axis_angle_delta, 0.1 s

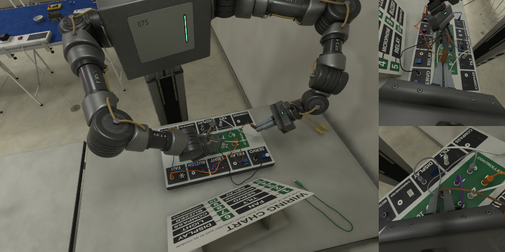R 360 73 70, -52 45 -73, 65 76 0, 11. L 449 245 169, -23 -73 -65, -95 30 -1, 2. Base. Camera 774 -129 831, -55 15 -82, 36 93 -6

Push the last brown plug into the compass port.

right position: 0.0 0.0 -1.2; rotation: -0.50 -0.78 -0.38 0.3; gripper: 0.0
left position: 0.1 0.0 0.0; gripper: 0.0
base: 0.0 0.0 0.0
